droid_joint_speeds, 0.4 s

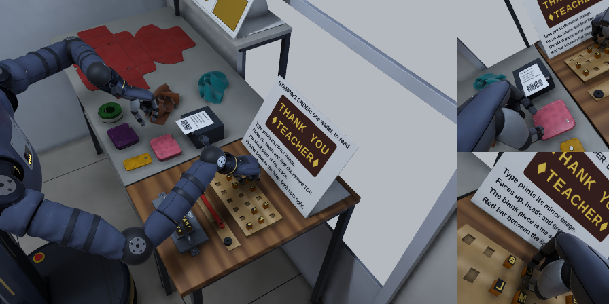R joints 58 27 -50 74 36 -62 28, 721 -180 35, 12 2 -99, 98 13 12, 4, tips 15 31 125, 16 58 126, 6 43 74, -10 40 66, -21 39 59. L joints 74 42 -68 129 50 -92 90, 483 92 142, 3 -24 -97, -99 -13 0, 11, tips 15 -28 124, 15 -65 125, 6 -44 74, -10 -40 66, -22 -39 59. Torso joints 630. Camera 346 -934 1061, 26 63 -73, 92 -38 0

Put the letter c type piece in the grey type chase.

[0.07, 0.03, -0.03, 0.05, 0.05, -0.07, 0.03, 1.00, 0.001, 0.016, -0.005, 0.003, -0.013, -0.005, 0.000, 0.000, -0.011, 0.000, -0.002, -0.013, 0.003, 0.000, -0.012, 0.00, 0.00, 0.00, 0.00, 0.01, 0.00, 0.00, 0.88, 0.000, 0.000, 0.000, 0.000, 0.000, 0.000, 0.000, 0.000, 0.000, 0.000, 0.000, 0.000, 0.000, 0.000, 0.000, -0.002]
